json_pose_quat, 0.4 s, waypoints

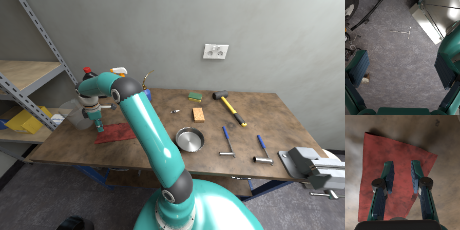R 495 -470 53, 10 12 -99, 54 -84 -5, 26. L 400 220 197, 0 0 -100, -71 -71 0, 96. Camera 66 -80 595, 5 -68 -73, -100 -7 0
{"right": {"position": [0.495, -0.470, 0.053], "rotation": [0.046, -0.956, -0.281, -0.064], "gripper": 0.026}, "left": {"position": [0.400, 0.220, 0.197], "rotation": [0.000, 0.924, -0.382, 0.001], "gripper": 0.096}}

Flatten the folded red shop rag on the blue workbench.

{"right": {"position": [0.486, -0.449, 0.059], "rotation": [0.039, -0.998, -0.034, -0.032], "gripper": 0.030}, "left": {"position": [0.400, 0.220, 0.196]}}
